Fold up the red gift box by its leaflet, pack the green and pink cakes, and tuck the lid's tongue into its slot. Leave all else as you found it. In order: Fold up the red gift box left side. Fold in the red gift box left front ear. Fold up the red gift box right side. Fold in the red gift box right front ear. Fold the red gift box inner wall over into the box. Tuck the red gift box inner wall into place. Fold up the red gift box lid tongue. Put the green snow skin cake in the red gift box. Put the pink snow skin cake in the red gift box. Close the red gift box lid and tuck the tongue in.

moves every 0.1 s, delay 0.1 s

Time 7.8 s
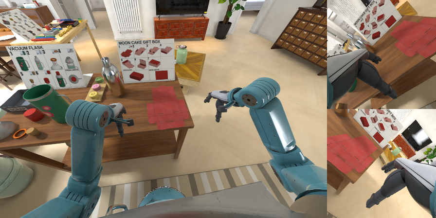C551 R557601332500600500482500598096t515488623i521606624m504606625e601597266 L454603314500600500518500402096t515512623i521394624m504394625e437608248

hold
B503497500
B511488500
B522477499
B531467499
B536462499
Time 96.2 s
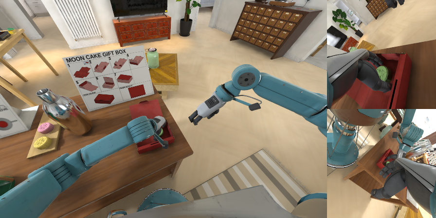C551 R543601318509598516407514466052t516514624i521580625m504581625e618559283 L494627316500600500465500406071t515497624i521411625m504410625e421595263

hold
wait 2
R501498499 L500498500
R502492499e499497497 L500492500e505497492
R501483499e497493495 L500484500e510493485
R500477499501500500500e495488496 L500477500e511488484
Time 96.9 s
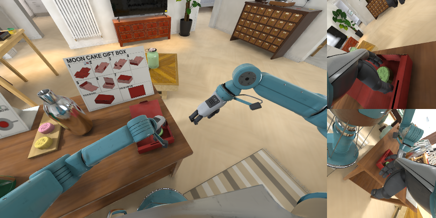C551 R543601319509598516407514466052t516514624i521580625m504581625e618561283 L494626316500600500465500406075t515498624i521408625m504409625e421597263

R500473499e495485497 L499473500e511486487
R500474500e495484498 L499474500e510484489
R500478500e495484498 L500479500e507483490
R500481500e496484497 L500480500501500500500e507483491
R500481501e496484498 L500480500e507483491
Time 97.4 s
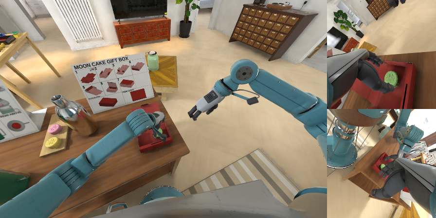C551 R542599323509598517407514466052t516514624i521580625m504581625e615564286 L493625321500600500465500406075t515498624i521408625m504409625e426600261

R500481501e495485498 L500481500e508483491
R500482500e495486497 L500482500e509483490
R500485500499500500500e495486496 L500486500e509484489
Re496492497 L500493500499500500500e509491489
L500499500
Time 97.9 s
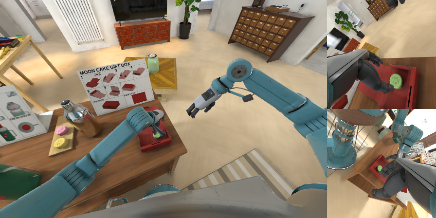C550 R542601328509598516407514466052t516514624i521580625m504581625e612568288 L493627325500600500465500406075t515498624i521408625m504409625e429603260

hold
hold
hold
L479500494501497500500
L458502488501495500500
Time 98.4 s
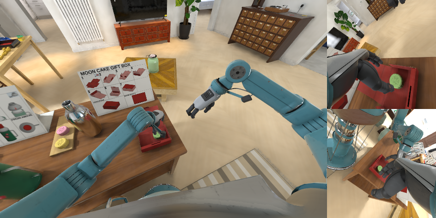C551 R542602328509598516407514466052t516514624i521580625m504581625e612568288 L492627325501600500465500406075t515498624i521408625m504409625e431603259

L448503485500495500500
L447502484499495500500
L447502484499494501500
L446502485500494501500
L446502486500495500500
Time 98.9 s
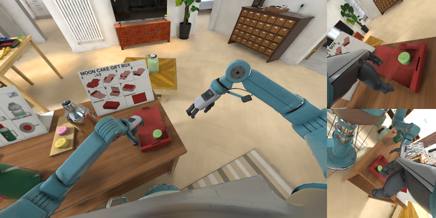C551 R542602328509598516407514466052t516514624i521580625m504581625e612568288 L464629317500600500475500403075t515498624i521408625m504409625e412604245

L448502487500495500500
L449501489500494500500
L449501489499494500500
L448502488499494500500
L447502487500494501500
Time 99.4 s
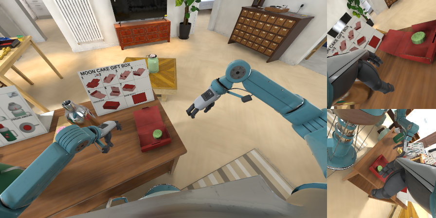C551 R542602328509598516407514466052t516514624i521580625m504581625e612568288 L436630310501600500485500401075t515498624i521408625m504409625e393596228

L447501486500494501500
L447502484500494500500e471464471
L448504482500494500500
L448504481500494500500
L448503483500494500500
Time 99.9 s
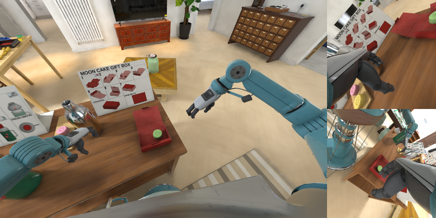C551 R542602328509598516407514466052t516514624i521580625m504581625e612568288 L408631301500600500496500400075t515498624i521408625m504409625e378579212

L448502488500495500500
L447501498499495501500
L446499508499494501500
L449499518500494500500
L453499526500495500500
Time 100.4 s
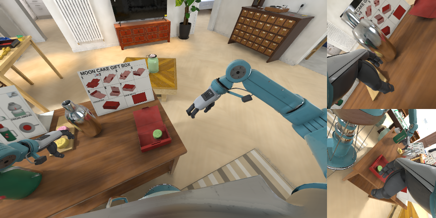C551 R542602328509598516407514466052t516514624i521580625m504581625e612568288 L379631299500600500507500400075t515498624i521408625m504409625e370560207

L458499533500496501500
L461499538500496501500
L462503540500496501500
L463508541500496501500
L465514539500496501500
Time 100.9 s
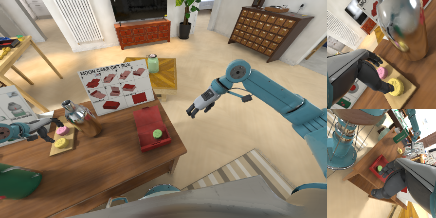C551 R542602328509598516407514466052t516514624i521580625m504581625e612568288 L357632318500600500514500401075t515498624i521408625m504409625e373571222

L469518534500496501500
L481513521
hold
hold
hold
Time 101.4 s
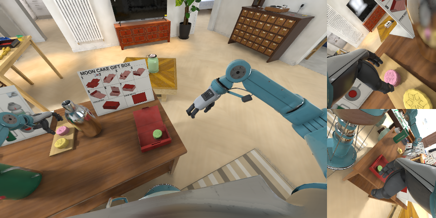C551 R542602328509598516407514466052t516514624i521580625m504581625e612568288 L346637329500600500518500402075t515498624i521408625m504409625e380577242

hold
hold
L501512499
L502523498
L502526499
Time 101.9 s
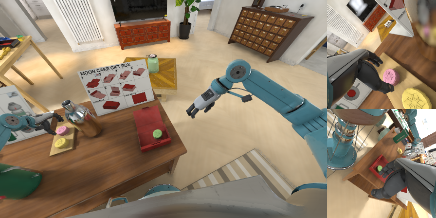C550 R542602328509598516407514466052t516514624i521580625m504581625e612568288 L346640329500600500519500402075t515498624i521408625m504409625e381578242

L501521500
L501516501
L500511500
L499505500
L500502500
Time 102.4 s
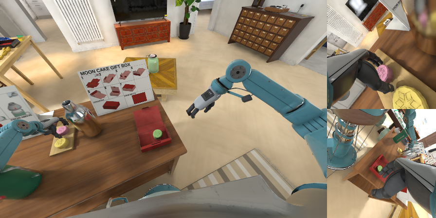C551 R542602328509598516407514466052t516514624i521580625m504581625e612568288 L347649329500600500519500402075t515498624i521408625m504409625e384581246

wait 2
Lt500497500i500502500m500503500
Lt500494500i500505500m500505500
Lm500505500
Lt500495500i500505500m500505500
Lt500495500i500505500m500505500
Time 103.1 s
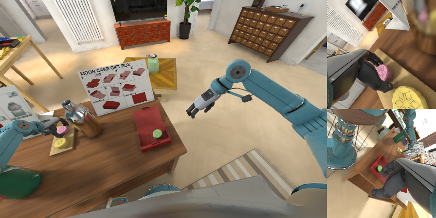C551 R542602328509598516407514466052t516514624i521580625m504581625e612568288 L347650329500600500519500402066t515494624i521412625m504413625e385581246

Lt500495500i500505500m500505500
Lt500495500i500505500m500505500
Lt500496500i500505500m500505500
Lt500501500i500505500m500501500
Li500505500m500499500
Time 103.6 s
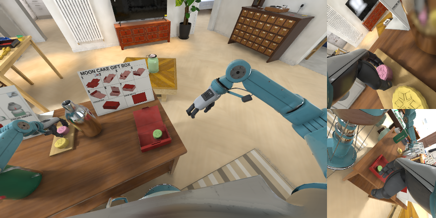C551 R542602328509598516407514466052t516514624i521580625m504581625e612568288 L347650329500600500519500402053t515488624i521420625m504419625e385581246

Lt500499500i500501500m500501500
Lt500494500i500501500m500502500
Lt500492500i500501500
Li500503500m500502500
Li500504499m500503499
Lm500504499
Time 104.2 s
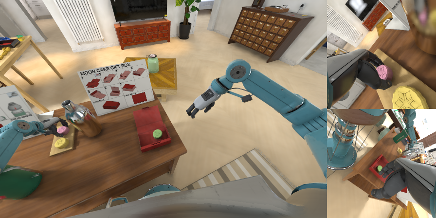C551 R542602328509598516407514466052t516514624i521580625m504581625e612568288 L347650329500600500519500402051t515487625i521422626m504420626e385581246

hold
Li500503500
hold
L500499500
L500495500
L500488499t500494499i500503500
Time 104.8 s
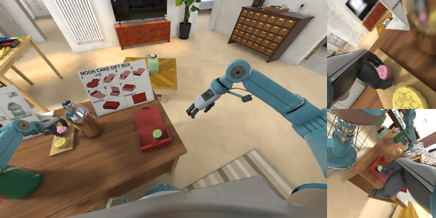C551 R542602328509598516407514466052t516514624i521580625m504581625e612568288 L347649329500600500519500402049t515486625i521423625m504421625e384581246

L503474494500501499500
L509462487501503499500
L519464477500504499500
L527473470500504500500
L532483465500504500500
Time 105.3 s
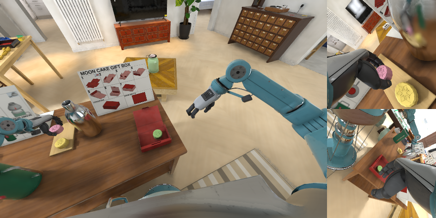C550 R542602328509598516407514466052t516514624i521580625m504581625e612568288 L352635322500600500515500401048t515485624i521424626m504421625e378577233

L535489463500505499500t501495500i500504499m500504500
L537492463500505499500
L538493464499505499500
L540494468499505499500e489458480
L542495474500505499500
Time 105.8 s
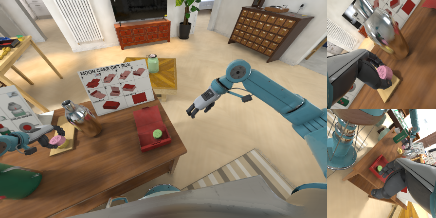C550 R542602328509598516407514466052t516514624i521580625m504581625e612568288 L371629303499600500506500400046t516485624i521425625m504423625e370562211

L548495483500506498500
L552494492499507498500
L551493500499506499500
L551492507500506500500
L551492511500506500500
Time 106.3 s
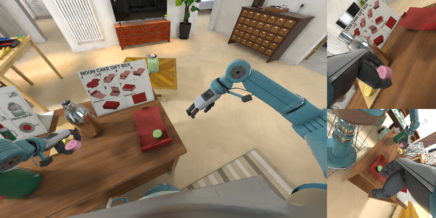C551 R542602328509598516407514466052t516514624i521580625m504581625e612568288 L397626298500600500496500400046t516485624i521425625m504423625e369559208

L550493514500506499500t500494499
L550493514500506499500
L551492513500506500500
L551492512500506500500
L550492512500506500500
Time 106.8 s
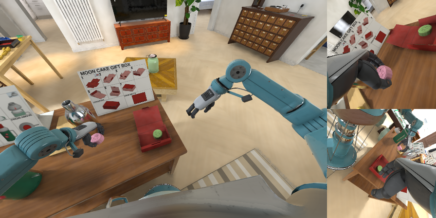C551 R542602328509598516407514466052t516514624i521580625m504581625e612568288 L425622305500600500485500401045t516484624i521425625m504423625e379581220

L549493513500506500500
L548493513500505499500
L549494513500505499500
L550494513500505500500
L551493513501506500500
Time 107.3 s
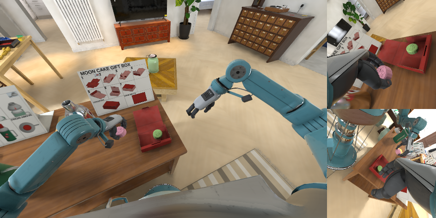C551 R542602328509598516407514466052t516514624i521580625m504581625e612568288 L451618312501600500475500403045t516484624i521425625m504423625e394595239

L551492513501506500500
L549492513500505500500
L545492513500505499500
L528495508
L509498503
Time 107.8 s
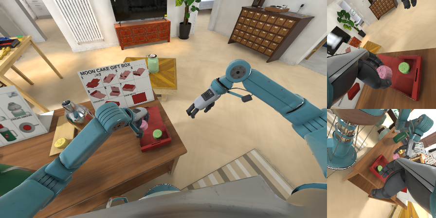C551 R542602328509598516407514466052t516514624i521580625m504581625e612568288 L476615319501600500466500406044t516484624i521425625m504423625e414599257

L500500500
hold
hold
Lt499495500i500503500m501503499
R500502500 L500501500
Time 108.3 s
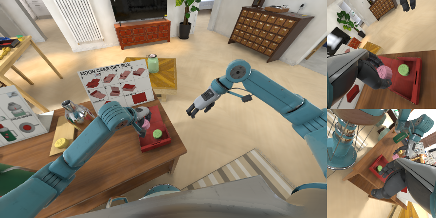C551 R542602328509598516407514466052t516514624i521580625m504581625e612568288 L477615320501600500465500406044t516484624i521425625m504423625e416599258

R500508500e498510501 L500508499e503509499
R500516501e498520502 L500516499e506521499
R499523501e499526503 L500523500499500501500e506528500
R500527501e500527502 L500527501e505529499
R500526500e501526501 L500526500e504528498
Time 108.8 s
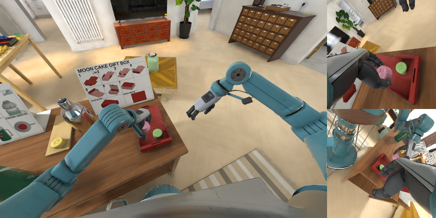C551 R542603326509598516407514466052t516514624i521580625m504581625e612569286 L477616317500600499465499406044t515484624i521426625m505424625e418599255

R500523499e501523502 L500523500e503527499
R500521500e501522503 L500521500e503526500
R500521500e501522503 L500520500e503525501
R500520500e501521503 L500519500e503525501
R500519500e501521503 L500519500e504525501
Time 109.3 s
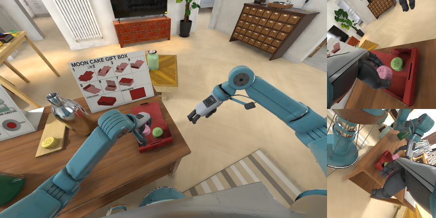C551 R543604321509598516407514466052t516514624i521580625m504581625e613570282 L478617313500600499465499406044t515484624i521426625m505424625e420602250

R500515500e502519504 L500515500e505525503
Re502514504 L500507500501500500500e506519504
R501501499
hold
Lt501495500
